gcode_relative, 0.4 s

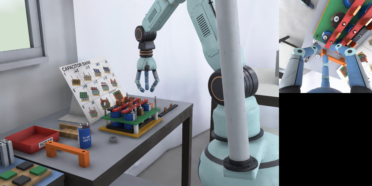R 398 -204 160, 0 -3 -100, 100 -1 0, 29, tips 0 -23 147, 19 12 147, -20 11 147. Base. Camera -218 948 493, 48 -84 -26, -87 -49 -2

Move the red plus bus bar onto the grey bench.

G91 G1 X15.2 Y94.3 Z-0.1 A1.0 B0.0 C0.0 S29.2
